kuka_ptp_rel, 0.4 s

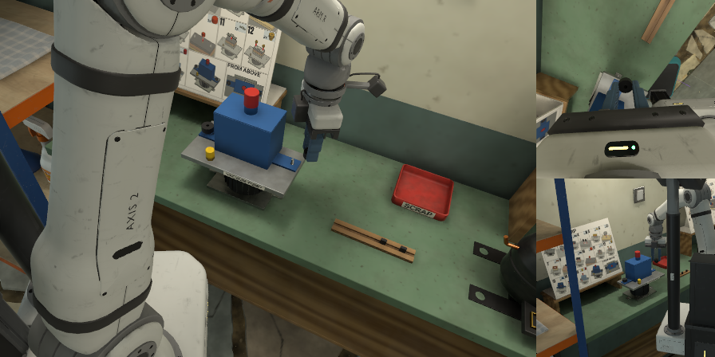R joints -48 14 111 0 55 -135, 364 343 162, 0 0 -100, 5 -100 0, 23. Torso joints 455. Base. Camera 206 -188 648, 11 68 -72, 99 -8 8

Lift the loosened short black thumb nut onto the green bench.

PTP_REL {A1 3.88, A2 7.97, A3 4.60, A4 -0.04, A5 -12.48, A6 21.39}
GRIP(18.5)
